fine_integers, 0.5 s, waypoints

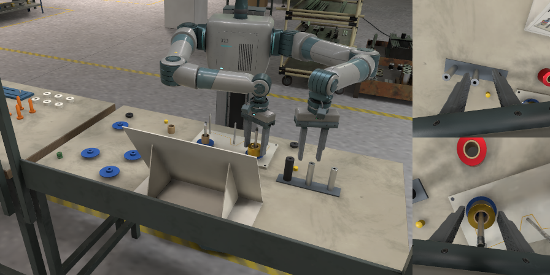R 553 142 51, 0 0 -100, -61 -79 0, 72. L 718 329 140, 0 0 -100, 15 -99 0, 48. Base. Camera 1822 189 787, -86 -16 -48, -20 98 2
55301,14211,5145,-29708,10191,30,7163,71829,32858,14016,31289,2360,-3,4787,0,0,0

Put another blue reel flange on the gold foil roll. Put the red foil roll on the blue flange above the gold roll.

56130,12355,14551,-29712,10200,38,7163,71632,32431,13990,31361,2326,1,4787,9,-48,-3
